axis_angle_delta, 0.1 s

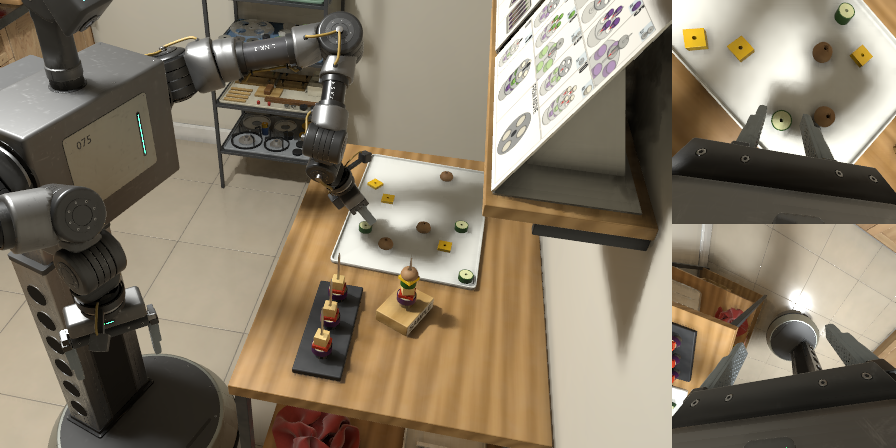R 402 -310 224, 0 0 -100, -57 -82 0, 110. L 491 417 57, 34 42 -84, 77 -64 0, 47. Base. Camera 1005 -741 1053, -35 69 -63, 88 48 3

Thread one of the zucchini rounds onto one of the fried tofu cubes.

right position: 0.0 0.0 0.0
left position: 0.0 0.0 -1.5; rotation: -0.69 -0.29 -0.66 0.1
base: 0.0 0.0 0.0
